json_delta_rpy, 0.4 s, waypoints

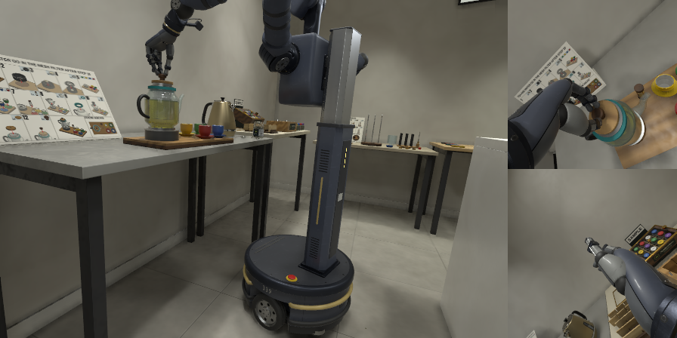R 389 -548 1169, 36 93 8, 90 -37 23, 0, tips 64 96 80, 23 80 105, 5 84 111, -13 79 106, -32 68 91. L 310 565 1062, 2 0 -100, -99 -16 -2, 18, tips 15 -30 125, 25 -62 126, 6 -63 126, -10 -41 66, -21 -39 59. Base. Camera -601 1156 931, 61 -77 -19, -77 -63 7

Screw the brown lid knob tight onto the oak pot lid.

{"right": {"position": {"x": -0.1, "y": 1.0, "z": 0.5}, "thumb": {"thumb_x": 0.0, "thumb_y": 0.1, "thumb_z": -0.1}, "index": {"index_x": 0.0, "index_y": 0.1, "index_z": 0.0}, "middle": {"middle_x": 0.1, "middle_y": -0.2, "middle_z": 0.3}, "ring": {"ring_x": 0.0, "ring_y": -0.5, "ring_z": 0.5}, "little": {"little_x": 0.0, "little_y": 0.1, "little_z": 0.0}}, "left": {"position": {"x": -0.3, "y": 0.2, "z": -5.6}, "rotation": {"roll": 0.1, "pitch": 0.1, "yaw": -21.5}, "grip": 0.03, "thumb": {"thumb_x": 1.0, "thumb_y": -4.0, "thumb_z": -2.0}, "index": {"index_x": -1.8, "index_y": -0.5, "index_z": -1.8}, "middle": {"middle_x": -0.7, "middle_y": 2.8, "middle_z": -2.0}, "ring": {"ring_x": 0.0, "ring_y": 0.0, "ring_z": -3.0}, "little": {"little_x": 0.0, "little_y": 0.0, "little_z": -2.0}}}
